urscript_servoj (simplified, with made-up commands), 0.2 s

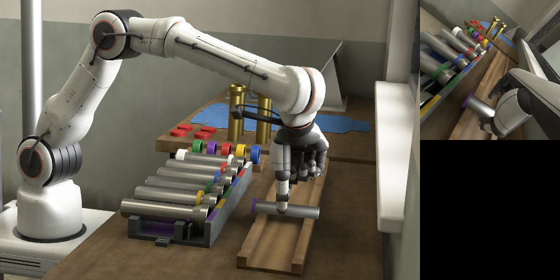R joints 17 27 78 2 108 -148, 612 -37 48, 0 4 -100, -1 100 4, 35, tips 22 28 177, 21 106 178, 9 62 105, -14 57 94, -31 55 84. Torso joints 342. Camera 750 -1450 495, -20 95 -23, 97 22 5
servoj([0.3024, 0.4668, 1.3646, 0.0370, 1.8916, -2.5778])
rq_move(190)
set_thumb([0.022, 0.028, 0.177])
set_index([0.021, 0.106, 0.178])
set_middle([0.009, 0.062, 0.105])
set_ring([-0.014, 0.057, 0.094])
set_little([-0.031, 0.055, 0.084])
set_torso([0.342])

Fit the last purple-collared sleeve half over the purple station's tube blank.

servoj([0.3034, 0.4712, 1.3651, 0.0391, 1.8867, -2.5792])
set_ring([-0.014, 0.058, 0.093])
set_little([-0.030, 0.056, 0.084])
